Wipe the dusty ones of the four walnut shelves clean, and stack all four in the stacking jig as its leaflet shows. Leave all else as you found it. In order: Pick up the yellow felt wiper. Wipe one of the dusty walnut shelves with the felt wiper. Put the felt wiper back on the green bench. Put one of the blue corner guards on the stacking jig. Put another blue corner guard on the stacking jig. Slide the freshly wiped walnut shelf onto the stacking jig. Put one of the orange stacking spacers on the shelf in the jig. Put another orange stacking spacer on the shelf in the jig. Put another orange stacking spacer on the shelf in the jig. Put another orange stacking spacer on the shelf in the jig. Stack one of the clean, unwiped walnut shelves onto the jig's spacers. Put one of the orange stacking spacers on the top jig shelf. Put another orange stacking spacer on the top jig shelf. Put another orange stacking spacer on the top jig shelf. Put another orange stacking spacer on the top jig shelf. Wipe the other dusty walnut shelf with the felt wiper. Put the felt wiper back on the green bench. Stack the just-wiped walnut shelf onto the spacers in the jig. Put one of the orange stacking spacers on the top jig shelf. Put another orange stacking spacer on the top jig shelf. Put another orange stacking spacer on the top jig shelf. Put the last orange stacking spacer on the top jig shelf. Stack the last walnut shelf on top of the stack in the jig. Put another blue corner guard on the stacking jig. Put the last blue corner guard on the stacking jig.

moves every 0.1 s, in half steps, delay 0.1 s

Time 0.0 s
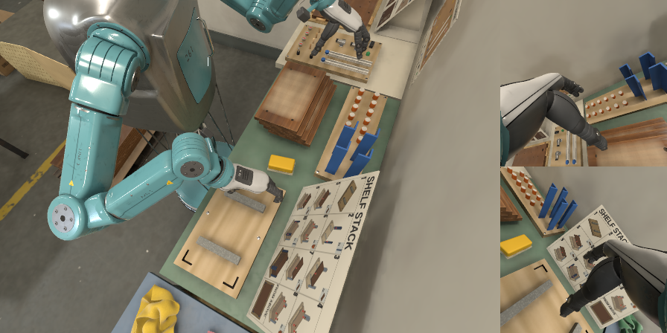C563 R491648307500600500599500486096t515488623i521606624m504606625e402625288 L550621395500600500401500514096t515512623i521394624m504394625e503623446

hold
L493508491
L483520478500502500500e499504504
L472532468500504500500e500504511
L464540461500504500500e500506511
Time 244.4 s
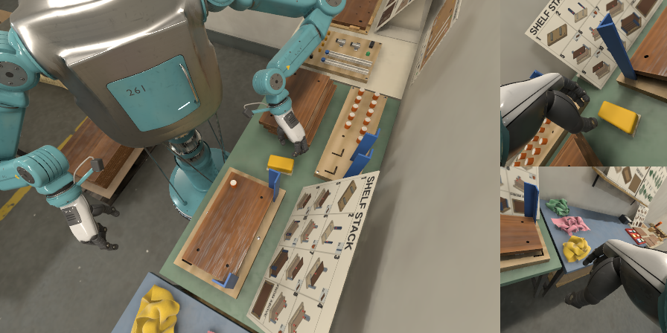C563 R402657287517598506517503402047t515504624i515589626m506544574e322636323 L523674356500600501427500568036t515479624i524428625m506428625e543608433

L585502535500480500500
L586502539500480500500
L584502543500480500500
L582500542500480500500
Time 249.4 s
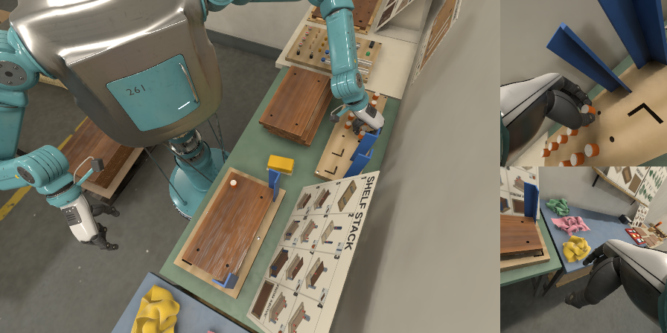C563 R402657287517598506517503402047t515504624i515589626m506544574e322635323 L580682371504599509408500539013t515468624i523440625m507441625e544598440

L428462505500506500500
L415466500499508502500
L409472491499512502500t500490498m499506498
L409480485502514501500t500489497i500505498
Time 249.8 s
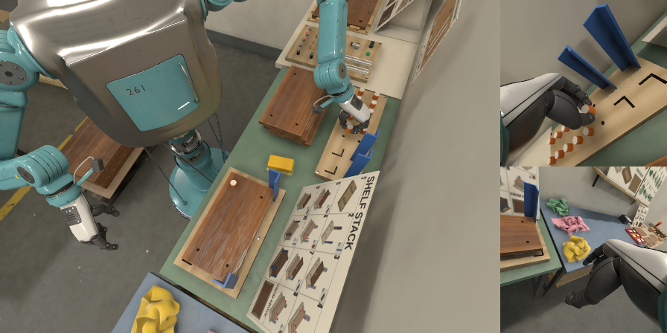C563 R402657287517598506517503402047t515504624i515589626m506544574e322635323 L564674371505600508410501544013t515468624i523440625m507441625e543593444

L414486478502514501500
L417496471499516502500t501489497
L420504463499518502500t501491498i499503499
L417504460502520501500t501492498m500505498
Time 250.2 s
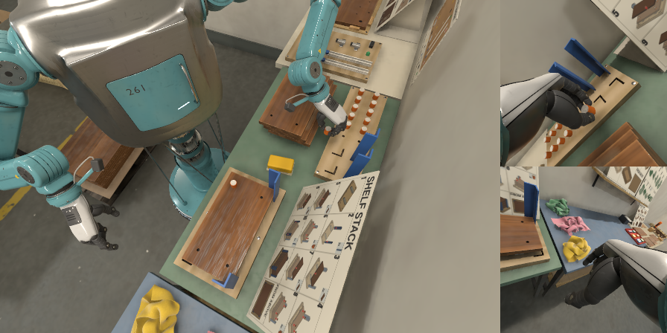C563 R402657287517598506517503402047t515504624i515589626m506544574e322635323 L546672366506600508416500554012t515468624i524440625m506441626e544598440

L412502460502520501500e504546455
L411502464500520500500
L412502467500520500500
L414502467500520500500
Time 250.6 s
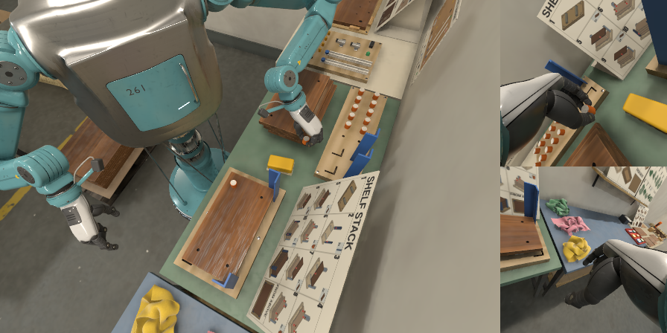C563 R402657287517598506517503402047t515504624i515589626m506544574e322636323 L528672358507599508425500566013t515468624i524440625m506441626e544609430

L414502463500518500500
L412502460499518502500
L411502458499520502500e479554426
L416504455500520500500e474548422
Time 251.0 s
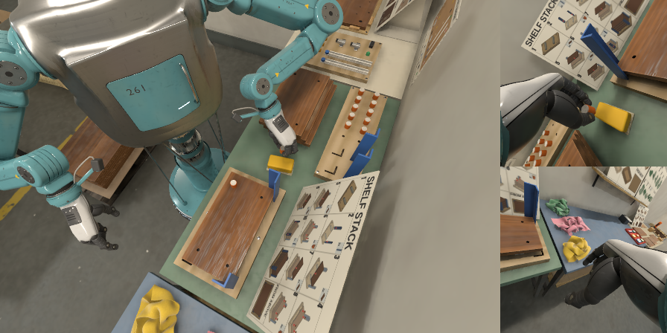C563 R402657287517598506517503402047t515504624i515589626m506544574e322636323 L509673350507600506435500576013t515468624i524440625m506441626e540621416

L424504452500520500500e469542424
L431504444500522500500e469532428
L436504437500526500500
L442502429500528500500
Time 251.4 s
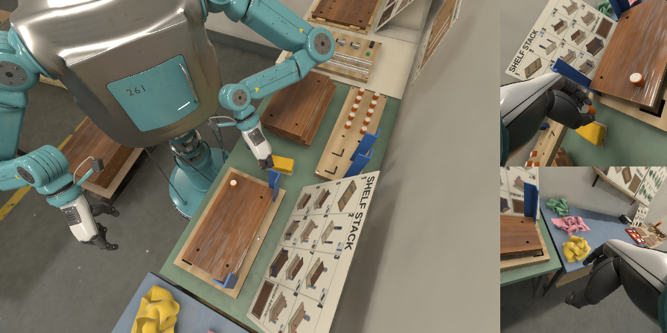C563 R402657287517598506517503402047t515504624i515589626m506544574e322636323 L493673339509599505447500585013t515468624i524440625m506441626e533629400

L451500426499526502500
L477500431499520502500
L505502442500514500500t500490497
L536502456t500489497i499504499m500506498e513480494
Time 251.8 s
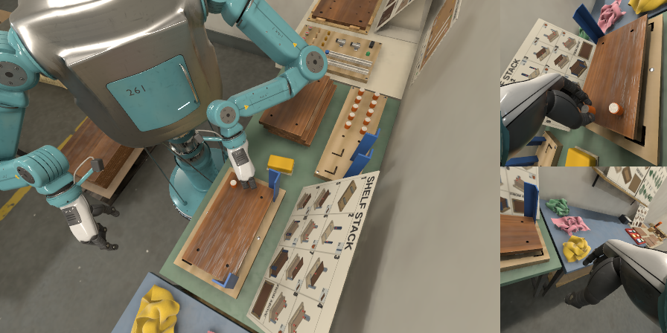C563 R402657287517598506517503402047t515504624i515589626m506544574e322636323 L485674324510599504463500593013t515468624i524440625m506441626e529629390

L553504467i499505499e522476509
L545508477t501489497
L527512487t501493498i500503499m500505498
L513508494
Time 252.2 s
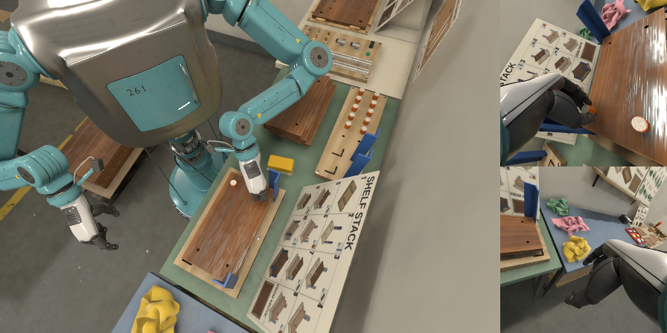C563 R402657287517598506517503402047t515504624i515589626m506544574e322636323 L494675317510599504464500593013t515468624i524440625m506441626e532626391

hold
hold
hold
L504508500
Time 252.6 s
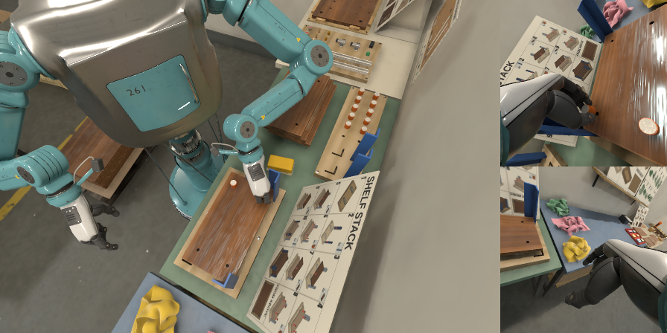C563 R402657287517598506517503402047t515504624i515589626m506544574e322636323 L495676317510599504464500593013t515468624i524440625m507441626e532626392

L509512499
L506512500
L502508501
L500504500
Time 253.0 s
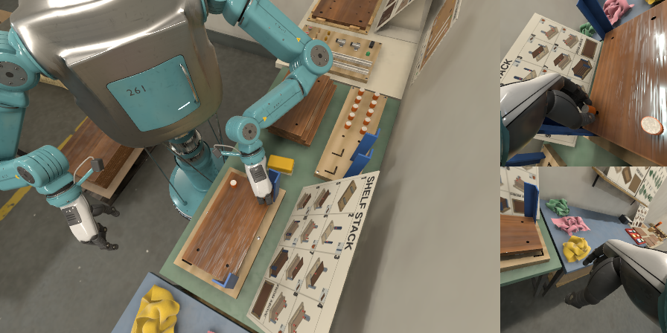C563 R402657287517598506517503402047t515504624i515589626m506544574e322636323 L496678317510599504464500593013t515468624i524440625m507441626e532627393

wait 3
L498502499
L498504499
L498506499
L500506500
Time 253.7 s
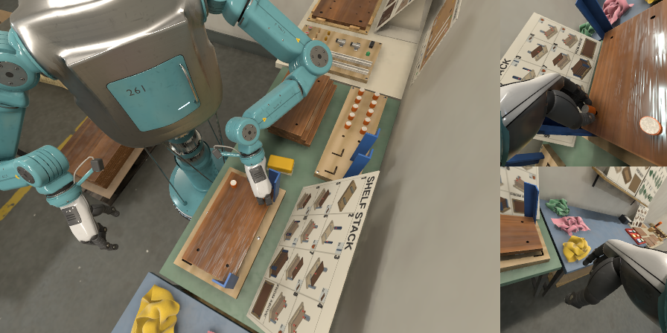C563 R402657287517598506517503402047t515504624i515589626m506544574e322636323 L496679316510599504464500593013t515468624i524440625m507441626e532627393

L500508500
L500508500
L503506499
L503504499
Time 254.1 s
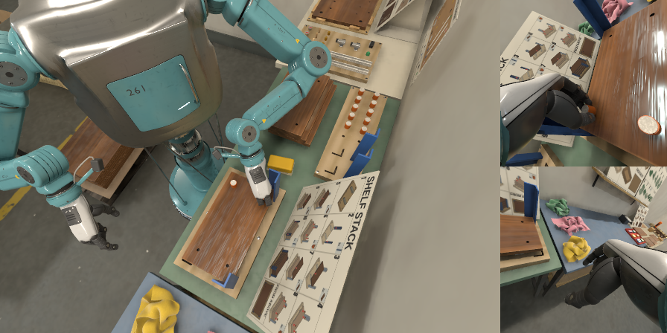C563 R402657287517598506517503402047t515504624i515589626m506544574e322636323 L496680316510599504464500593013t515468624i524440625m507441626e532628393

L500504500
L500506500
L501506498
L503506499
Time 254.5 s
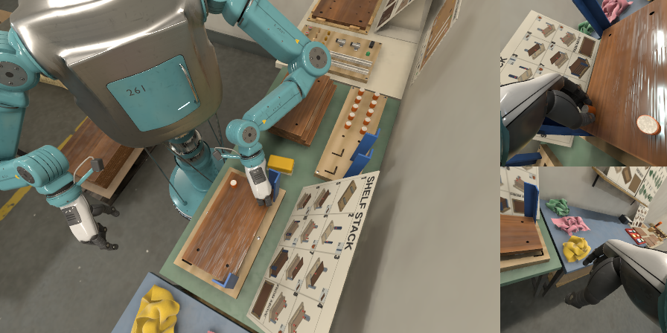C563 R402657287517598506517503402047t515504624i515589626m506544574e322636323 L496681316510599504464500593013t515469624i524440625m507442626e532628393

L502508501t501490498i499503499
L502500501t501488497i499503499m499505498
hold
hold
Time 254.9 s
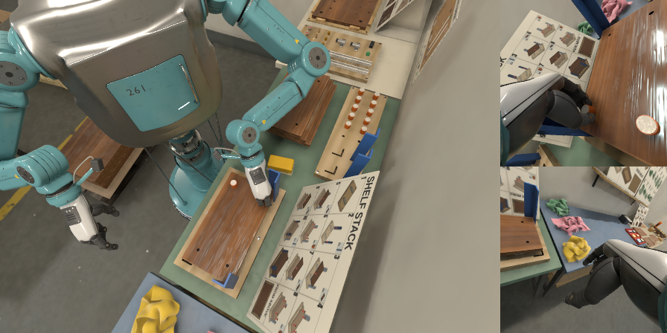C563 R402657287517598506517503402047t515504624i515589626m506544574e322636323 L496681316510599504464500593013t515469625i524440625m506442626e532628393

Lt501489497i499504499
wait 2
Lt500493498i500502499m500503498
Lt500499500i500501500m500501500
Lt500501500i500499500m500499500
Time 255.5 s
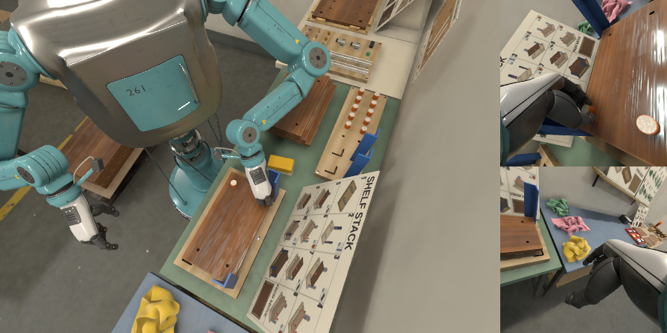C563 R402657287517598506517503402047t515504624i515589626m506544574e322636323 L496681316510599504464500593013t515469625i524440625m506442626e532628393

Lt500501500i500498500m500498500
Lt500502500i500497500m500498500
Lt500502500i500497500m500497500
L500500500t500507500i500493500m500490500
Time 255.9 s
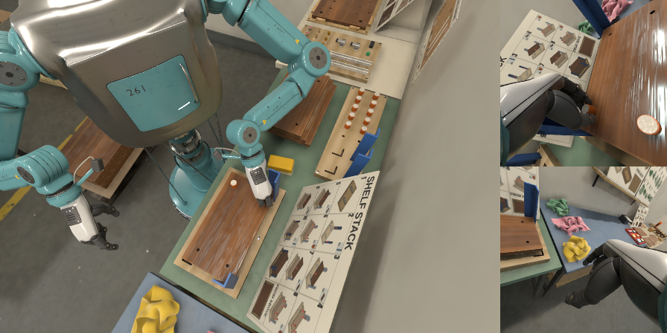C563 R402657287517598506517503402047t515504624i515589626m506544574e322636323 L496681316510599504464500593018t515471625i524438625m506440626e532628393

Lt500508499i500491500m500488499
hold
Lt500503500
hold
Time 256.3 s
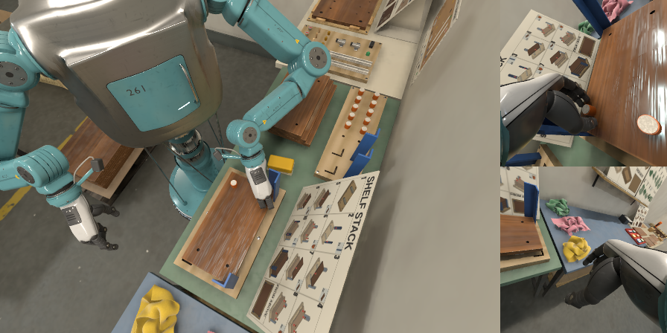C563 R402657287517598506517503402047t515504624i515589626m506544574e322636323 L496681316510599504464500593037t515479625i524428625m506427625e532628393

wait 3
L500498500
L501494498
L501488498
L500482500
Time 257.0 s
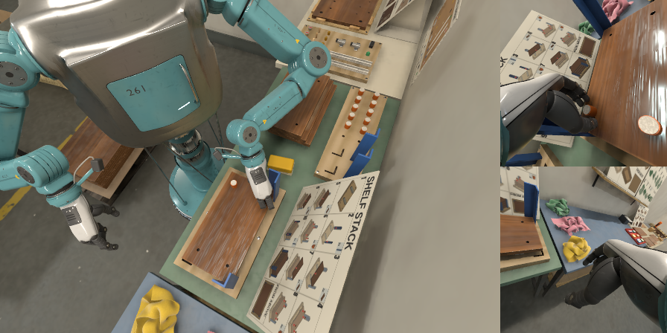C563 R402657287517598506517503402047t515504624i515589626m506544574e322636323 L496680316510599504464500593037t515479625i524428625m506427625e532628393

L499476502
L499472502
L492474505
L476486512500502500500
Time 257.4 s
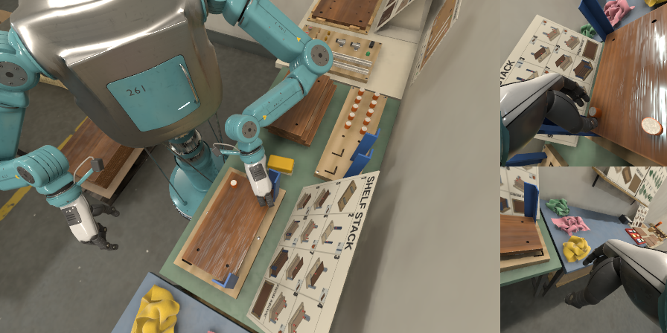C563 R402657287517598506517503402047t515504624i515589626m506544574e322636323 L496675317510599504464500593037t515479625i524428625m506427625e533626392

L461496524
L448500536
L455496545500496500500
L485496556500488500500e502506518
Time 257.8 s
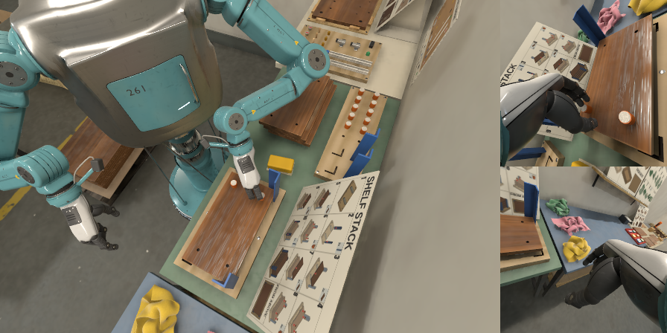C563 R402657287517598506517503402047t515504624i515589626m506544574e322636323 L486674324510599503464500593037t515479625i524428625m506427625e530630392

L518496565500480500500
L542496569500474500500
L553498569502474501500
L559500563500476500500
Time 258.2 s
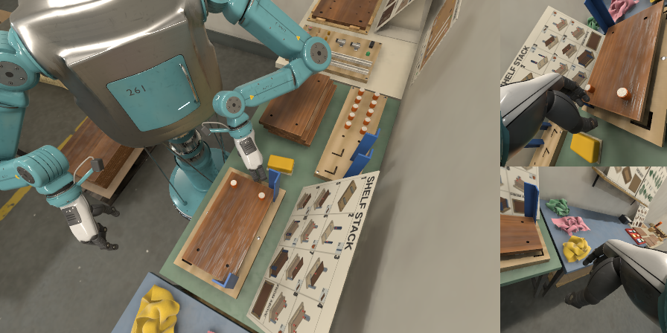C563 R402657287517598506517503402047t515504624i515589626m506544574e322636323 L493673338509600505449501586037t515479625i524428625m506427625e534628403

L565500559500476500500
L571502555499478497500e529460569
L577502551499480497500
L580502548499480497500
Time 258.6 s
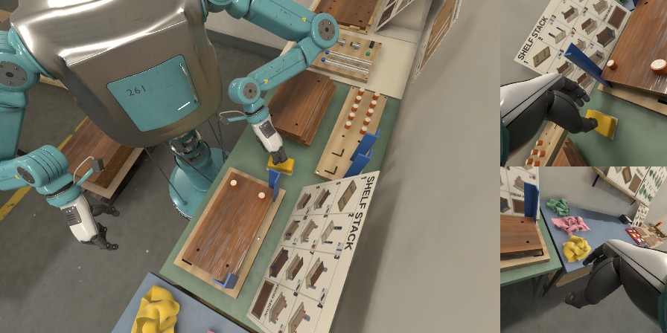C563 R402657287517598506517503402047t515504624i515589626m506544574e322636323 L509673350509600505435502576037t515479625i524428625m506427625e541620419

L580502548497480497500
L579502545497482497500
L580502543497482497500
L584502545498480495500
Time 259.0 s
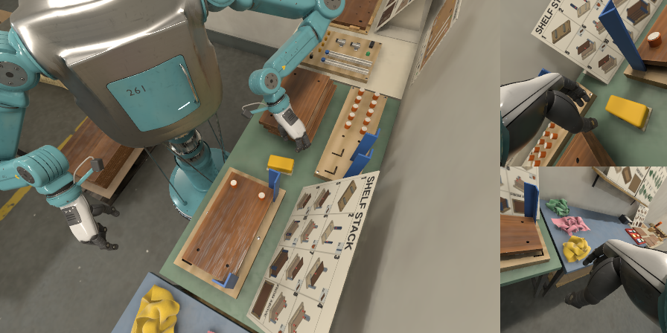C563 R402657287517598506517503402047t515504624i515589626m506544574e322636323 L526673360510599504425505567037t515479625i524428625m506427625e543609433

L583502546500480496500
L579500545499480497500
L579500545497480497500
L580500543497480497500
